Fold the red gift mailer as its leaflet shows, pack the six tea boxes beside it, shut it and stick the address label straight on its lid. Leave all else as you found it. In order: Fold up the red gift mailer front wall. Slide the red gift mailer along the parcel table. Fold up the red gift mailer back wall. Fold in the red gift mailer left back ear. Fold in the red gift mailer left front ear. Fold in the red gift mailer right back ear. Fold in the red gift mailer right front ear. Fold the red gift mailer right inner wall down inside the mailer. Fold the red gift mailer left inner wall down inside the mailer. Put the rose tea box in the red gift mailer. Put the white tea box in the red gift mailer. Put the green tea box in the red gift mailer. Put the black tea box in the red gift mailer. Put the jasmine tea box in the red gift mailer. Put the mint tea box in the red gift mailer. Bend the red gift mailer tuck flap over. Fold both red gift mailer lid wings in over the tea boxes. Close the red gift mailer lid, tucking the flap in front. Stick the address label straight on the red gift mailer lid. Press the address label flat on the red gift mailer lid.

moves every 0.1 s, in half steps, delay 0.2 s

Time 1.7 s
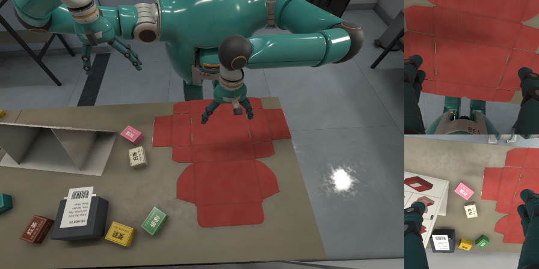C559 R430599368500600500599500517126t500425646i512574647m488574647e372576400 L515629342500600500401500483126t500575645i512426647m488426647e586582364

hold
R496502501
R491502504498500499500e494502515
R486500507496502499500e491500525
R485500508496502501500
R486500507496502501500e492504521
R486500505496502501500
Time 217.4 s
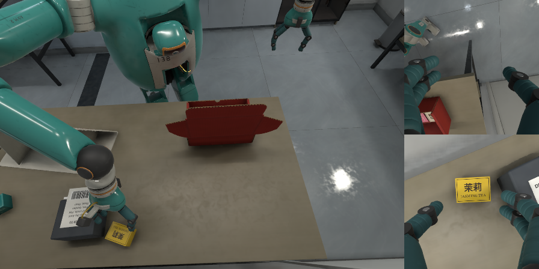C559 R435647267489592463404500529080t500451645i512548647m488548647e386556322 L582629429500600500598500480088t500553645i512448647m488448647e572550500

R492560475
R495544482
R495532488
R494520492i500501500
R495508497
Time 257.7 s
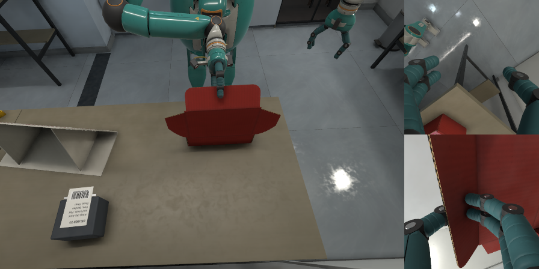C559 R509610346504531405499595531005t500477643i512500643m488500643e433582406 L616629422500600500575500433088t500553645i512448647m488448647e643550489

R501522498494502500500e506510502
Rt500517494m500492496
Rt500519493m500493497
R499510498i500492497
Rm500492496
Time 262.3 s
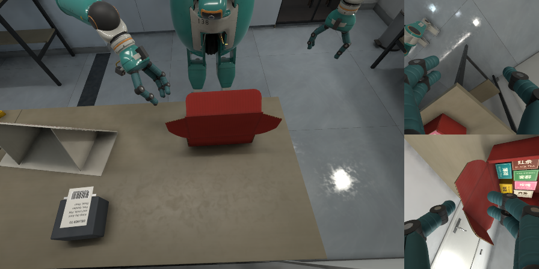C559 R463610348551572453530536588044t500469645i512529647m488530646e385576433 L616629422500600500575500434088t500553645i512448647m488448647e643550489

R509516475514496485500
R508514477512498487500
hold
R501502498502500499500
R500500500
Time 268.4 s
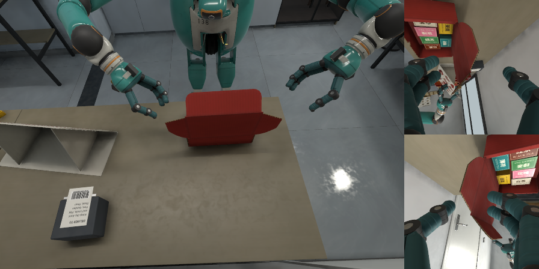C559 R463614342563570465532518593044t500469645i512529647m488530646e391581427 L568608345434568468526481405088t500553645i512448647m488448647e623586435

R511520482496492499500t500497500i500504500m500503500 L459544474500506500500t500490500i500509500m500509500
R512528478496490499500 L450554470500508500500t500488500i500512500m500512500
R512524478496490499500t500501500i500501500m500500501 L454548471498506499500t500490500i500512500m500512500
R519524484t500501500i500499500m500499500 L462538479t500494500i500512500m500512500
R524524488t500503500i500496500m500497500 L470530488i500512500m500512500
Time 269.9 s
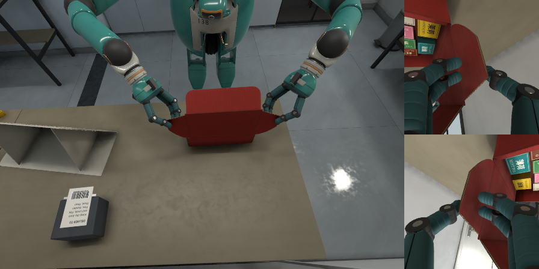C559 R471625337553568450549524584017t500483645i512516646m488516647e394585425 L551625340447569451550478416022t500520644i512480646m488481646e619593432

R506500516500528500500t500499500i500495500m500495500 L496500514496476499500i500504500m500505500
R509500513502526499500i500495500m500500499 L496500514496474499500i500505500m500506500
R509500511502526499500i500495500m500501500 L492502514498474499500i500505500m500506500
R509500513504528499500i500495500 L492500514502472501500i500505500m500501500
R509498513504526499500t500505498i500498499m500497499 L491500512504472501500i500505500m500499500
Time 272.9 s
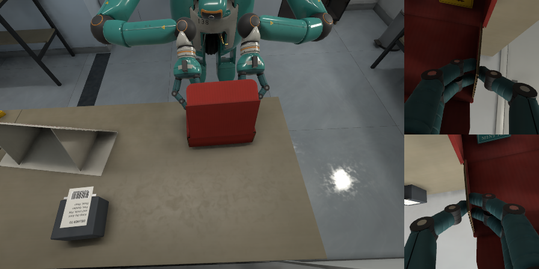C559 R484627353502559419600491496000t500489643i512503644m488505645e411599417 L536627356506559419599509514000t500514643i512500644m488499644e601609426

R500510516484498500500i500483490m500490495 L496516515485502500500
L498510506496500501500i500516491
hold
R502500501500500500500
R502502501498500499500 L498508501
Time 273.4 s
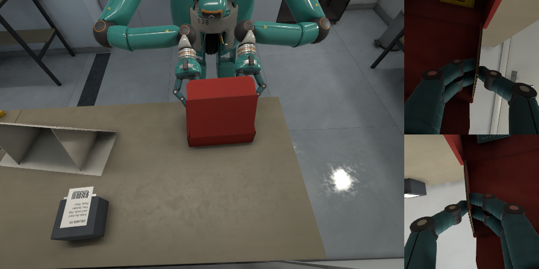C559 R484630358503547412599490498000t500489643i512503645m488505645e409605421 L536629360506547412599511512000t500514643i512500644m488499644e603615431

R500508508492500500500 L498514508492502498500
R500514515485500500500i500482489e495514509 L498522516486502498500
R501520519482500499500 L499526520484502500500i500517490m500509496
R501520519482498499500 L497526518482500499500
R500520516484498498500 L498526516484500500500
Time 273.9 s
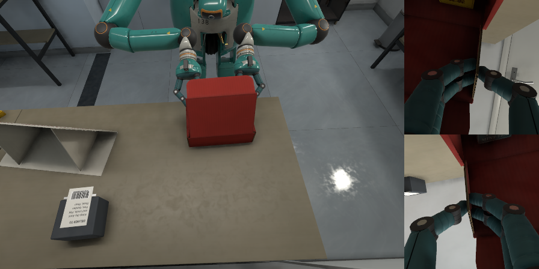C559 R484632360503541409599489498000t500489643i512503645m488505645e409607422 L536631362506540409599511511000t500514643i512500644m488499644e604617433

R501518513486498498500 L499526512485502500500
R501518511485500500500 L499526510488502499500
R501518511485500500500 L500526508488500499500
R501518511486498498500 L500526508488500499500
R501518511488498499500t500516492i500481488m500491495 L500526508490502499500
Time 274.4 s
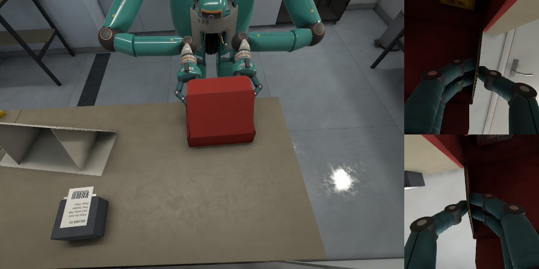C559 R484636364503527404599488500000t500489643i512503645m488505645e408614426 L535635366506526404599513509000t500514643i512500644m488499644e605623438

R502510507492500500500 L499520504494502500500i500518489
Le502500501
R502500501
hold
R502502501 L501510498
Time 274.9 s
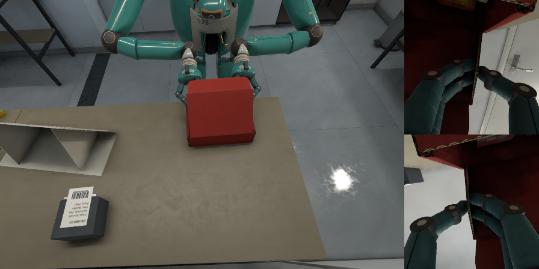C559 R484639365504519402599487501000t500489643i512503644m488505644e408618429 L535638368505518402599514508000t500514643i512500644m488499644e605626441

R501508502496498501500 L500518500496500499500
R500514506490498499500 L501526504490500499500
R500518508486498498500t500516493i500480487m500492496 L500528506488502499500
R502518507486500498500 L498528506488502499500
R502518507488500499500 L498526506490500499500t500483493i500519488m500508496
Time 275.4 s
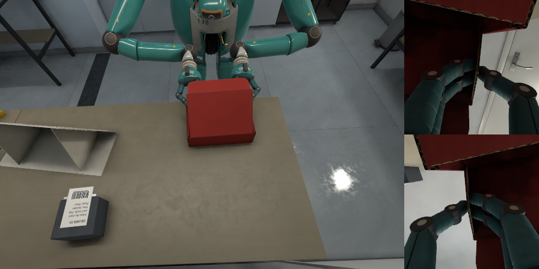C559 R484641366505514401599486503000t500489643i512503644m488505644e408620430 L535640369505513401599514507000t500514643i512500644m488499644e605627442

R501516504490500499500 L499526504492500500500
R499514504490498499500 L499524502492502500500
R501514504492498500500e504506501 L501524502492502498500
R501508502496500501500 L499518502
R501502498498500501500
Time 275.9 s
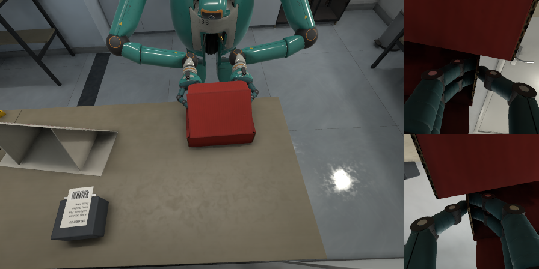C559 R484645368505503400599485505000t500489644i512503644m488505644e409624433 L535644370505502400599514505000t500514643i512500644m488499644e604631445

R501498498
hold
Rt500513495i500484491m500494498 L501508498502500501500t500487495i500515491m500506498
R500500500502506501500t500504498i500494497m500498499 L501510498504496501500t500496498i500505497m500502499
R499500504502510501500t500499500i500501500m500501500 L501510504504490501500t500501500i500499500m500499500
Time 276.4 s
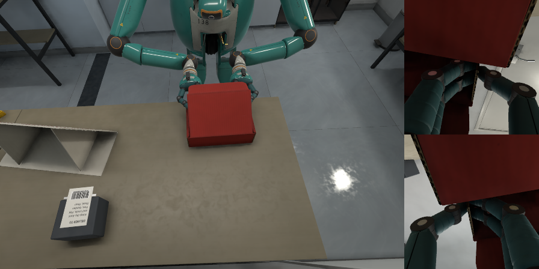C559 R484646368505501400599486505000t500489644i512502644m488505644e409625433 L535645371505500400599514505000t500514644i512500644m488499644e604632446

R498500524502508501500t500498500i500502500m500502500 L498508524t500502500i500498500m500498500
R498498547t500501500i500501500m500500499 L496504546t500499500i500499500m500500499e498510514
R500500562t500500499i500501500m500501500 L495498559t500500499i500498500m500499500
R495500557t500498499i500504500m500504500 L499498556502500499500t500503499i500496500m500496500
R472498536502496507500t500491500i500514502m500512502e468488512 L527496538510502492500t500511500i500482501m500485501
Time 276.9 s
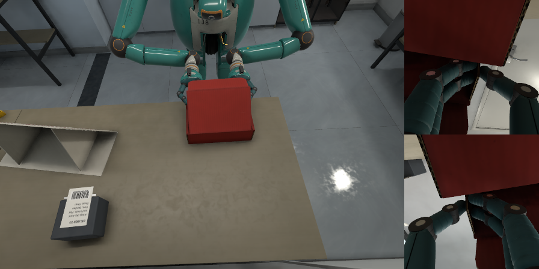C559 R483645375500502400599486500002t500486645i512504644m488506644e411628435 L535646377509502400598515509002t500517644i512499644m488497644e602634448

R447490513505494514500t500495501i500511502m500508502 L557492520516506486500t500506502i500486502m500488502
R435486503506492516500t500495501i500512502m500510502 L571490513519508482500t500507502i500484502m500485502e582442512
R437484502505492518500t500497501i500508501m500507501 L572490511523508483500t500504501i500489501m500489501
R459474491506490522500 L555492496523504490500i500491501m500491501
R483464479509488527500t500497500i500504500m500504500 L538494481523500498500t500501500i500494500m500494500
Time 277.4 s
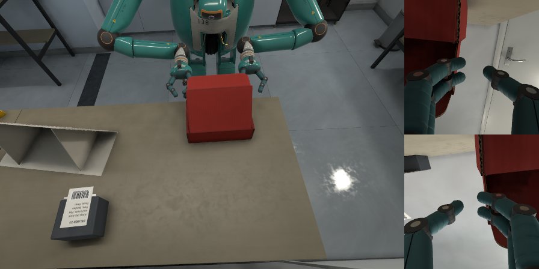C559 R472643382505506400600496505020t500480645i512517646m488517646e399622439 L547644386505514401600503506026t500525645i512482646m488482646e615628453

R493460473511488528500 L530496473525500500500t500502500i500495500m500495500
R495460472511488528500t500498500i500502500m500503500e479426478 L530496473527500501500t500503500i500495500m500495500
R495458472509488529500m500502500 L529496477526500503500t500504500i500495500m500495500
R495458474509486529500t500499500i500502500m500502500 L529494477526500503500i500496500m500496500
R495460474511486528500t500499500 L530496475527500501500t500504500i500495500m500495500
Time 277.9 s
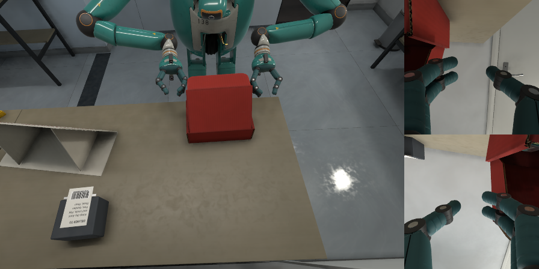C559 R468635377512515402597518515029t500476645i512522647m488522646e389604436 L556643381505534406600500505039t500529645i512473647m488473646e626614452

R495460474510488525500 L527494476523500500500
R498476485506492516500 L516496486515500500500
R499492496
hold
L500500500
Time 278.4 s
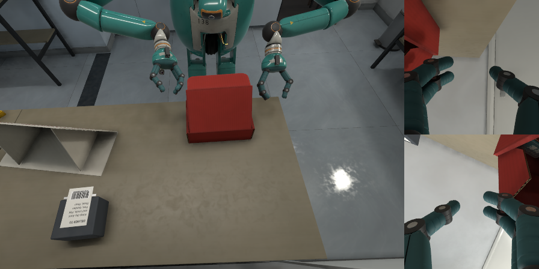C559 R467625370518527405588538528032t500475645i512524647m488524646e385587434 L563642376504553415600500504049t500534645i512467647m488467646e631602450

R502498499501500502500t500499500i500501500m500501500 L502500494502500501500t500505500i500496500m500496500
R511484499506492510500 L507506473514500502500t500508500i500492500m500493500
R521470497510484517500t500499500i500501500 L511510451529498502500t500504500i500496500m500496500
R526464497513480522500t500499500m500501500 L510510439535498501500t500509500i500490500m500490500
R526464497515480523500t500499500i500501500m500501500 L508510438537500502500t500504500i500496500m500496500
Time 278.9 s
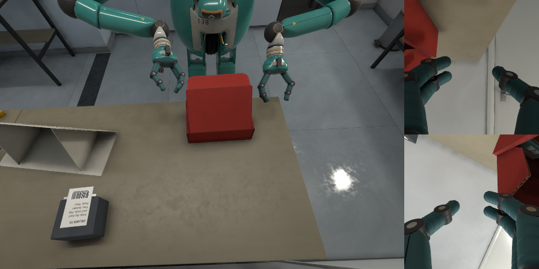C559 R468623370520529406586541531033t500475645i512525647m488524647e385584433 L564643373504557418600500505056t500538645i512464647m488464646e631601449

R525462499513480522500t500499500m500501500 L510510439537500502500t500511500i500489500m500489500
R527462499513480522500t500498500i500502500m500502500 L512510439534500503500t500503500i500497500m500496500e471470455
R541474501515480523500e527444476 L504514439531500502500t500510500i500490500m500489500
R559488504515480523500 L498518439529500502500t500504500i500496500m500496500
R567494506514478525500t500499500m500501500 L493520440526500503500t500511500i500489500m500489500
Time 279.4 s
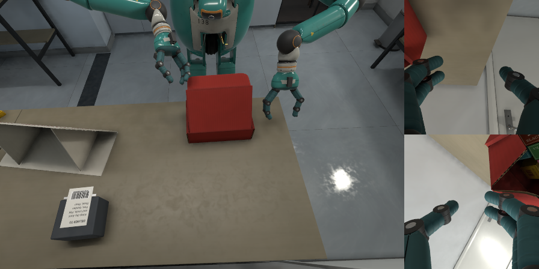C559 R476613370529546416567553553036t500473645i512526647m488526647e387568431 L567647355503582443600500506077t500548646i512453647m488453647e624592437

R565494505514478525500t500499500i500501500m500501500 L494520438524500502500t500503500i500497500m500497500
R562494507515480523500t500499500m500501500 L492520438525500500500t500510500i500490500m500490500
R564494507515480523500t500498500i500502500m500502500 L490518444525500500500t500516500i500486500m500486500
R565494505512478524500 L478514465518500501500i500483500m500484500
R567494506512478524500t500499500e570460471 L464508486512500501500t500510500i500487499m500487499
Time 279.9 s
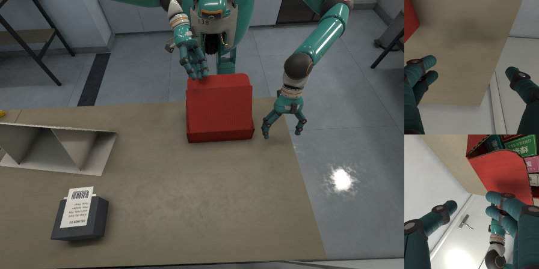C559 R494611372532564430542557571039t500471645i512527647m488528647e401558420 L565652339502594465600500505100t500559646i512442647m488442647e607592423

R570498509513480522500 L457506497509500498500t500503500
R574502510513482520500 L455504498507498498500t500503500
R574506510513482520500 L453506498508498500500
R575504512511482522500 L457504497508500500500
R575504512511482522500 L474500497
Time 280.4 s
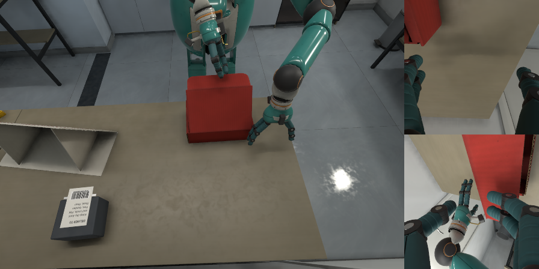C559 R513611374529578445515554583042t500470645i512529647m488529647e421549412 L554655336502597476600500505126t500574646i512426647m488426646e591592415

R570504511511482520500 L492500500502500501500
R544502506508488510500
R516502502
R500500500500500500500
R498500499 L500500500
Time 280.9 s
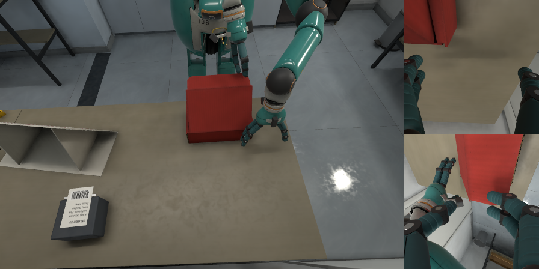C559 R529613377523587456495547588042t500470645i512529647m488529647e442547408 L550655336501598480600500505126t500575646i512426646m488426646e584591413

hold
hold
hold
R498500499
R499500498
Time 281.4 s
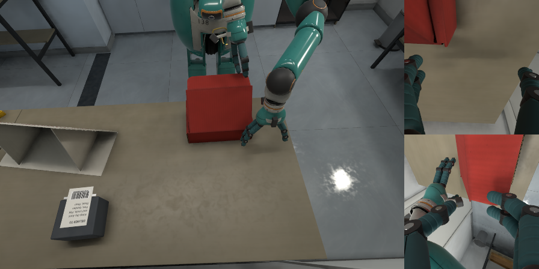C559 R529613377523587456495547588042t500470645i512529647m488529647e443547408 L550655336501598480600500505126t500575646i512426646m488426646e584591413

hold
hold
hold
R499518502 L500500506
R499534504 L499500512
R500538506 L500502515
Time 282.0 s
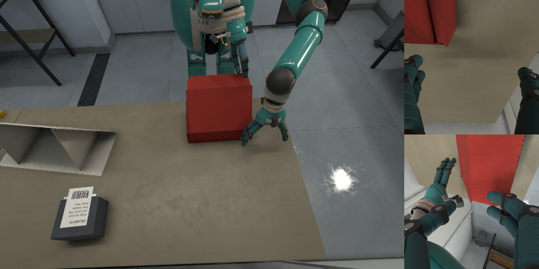C559 R529613377523586455495547588042t500470645i512529647m488529647e442547408 L549655336501598480600500505126t500575646i512426646m488426646e584591413

R500534506e505510497 L500500515
R498532506 L499500510
R499532504i500501500
R501532504
R501530504i500502500
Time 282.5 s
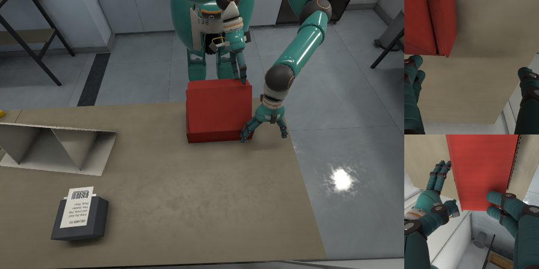C559 R529621378523586455495547588042t500470645i512528647m488529647e443551407 L549655339501598479600500505126t500575646i512426646m488426646e588592414

R499528504
R499526502t500499500i500503500m500501500
R500524500
R501522496i500502500
R501520496t500499500m500501500
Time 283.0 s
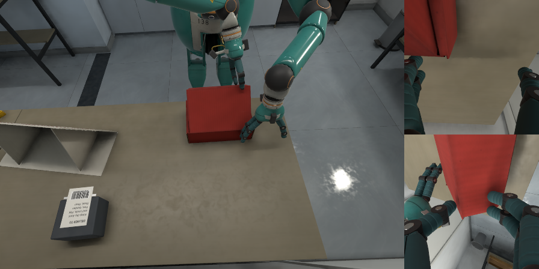C559 R529629379523587456495547588042t500470645i512530646m488529647e444555406 L549655339501598480600500505126t500575646i512426646m488426646e588592414

R501520496t500499500i500501501m500501500
R501518496t500499500
R500516494t500499500m500501500
R500516494t500499500m500501500
R500516494t500499500m500502500
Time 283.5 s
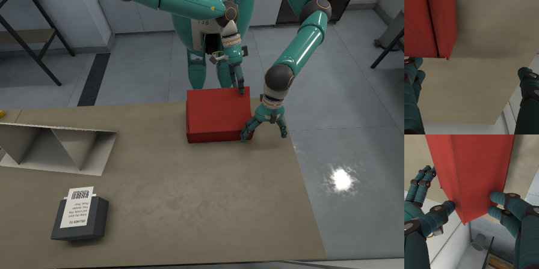C559 R529635379523587456495547588046t500468645i512533647m488530647e445559405 L549655339501598480600500505126t500575646i512426646m488426646e588592414

R500516494m500501500
R500516494
Ri500498500
hold
R501502498i500497499
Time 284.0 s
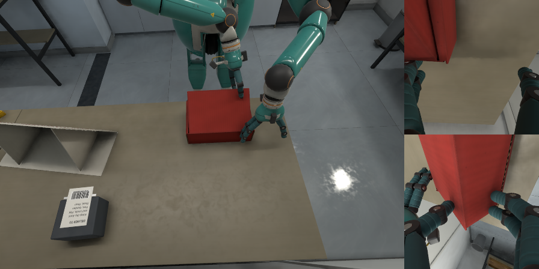C559 R529638378523587456495546588049t500467645i512534647m488532647e446562405 L549655339501598480600500505126t500575646i512426646m488426646e588592414

Ri500496499
hold
Ri500496500
R500502494t500499500m500501500
R501502490
R501506490i500495500
R500508494
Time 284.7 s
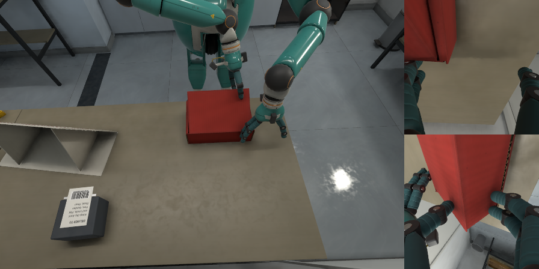C559 R529639377523587456495547588049t500467645i512534647m488532647e446562404 L549655339501598480600500505126t500575646i512426646m488426646e588592414

R501508496
R501510498
R501508498i500497499
hold
hold
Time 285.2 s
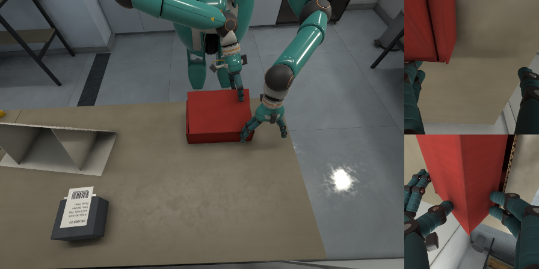C559 R529640376523587456495546588050t500466645i512533647m488532647e446563404 L549655339501598480600500505126t500575646i512426646m488426646e588592414

R501512498498502499500t500501500i500498500m500499500
R500522500500504500500t500504500i500496500m500497500
R499522502506502500500t500506499i500495500m500495499 Li500499501
R499516504510500501500t500504499i500496499m500497499
R498516508515500500500t500501500i500498500m500500499
